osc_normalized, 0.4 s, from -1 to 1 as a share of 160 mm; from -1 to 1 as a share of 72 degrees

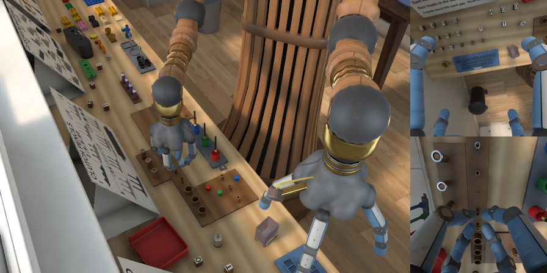R 624 -109 70, -1 0 -100, -19 98 0, 22, tips 0 -21 179, 20 0 179, 0 21 179, -21 0 179. L 849 359 360, 0 0 -100, 0 -100 0, 195, tips 0 110 179, 110 0 179, 0 -110 179, -110 0 179. Camera 1302 361 1020, -61 -33 -72, -45 89 -2

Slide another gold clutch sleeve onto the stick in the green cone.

[0.004, -0.001, -0.023, 0.000, 0.000, 0.000, 0.77, 0.000, 0.000, 0.000, 0.000, 0.000, 0.000, 0.000, 0.000, 0.000, 0.000, 0.000, 0.000, 0.000, 0.000, 0.000, 0.000, 0.000, 0.000, -1.00, 0.000, 0.000, 0.000, 0.000, 0.000, 0.000, 0.000, 0.000, 0.000, 0.000, 0.000, 0.000]
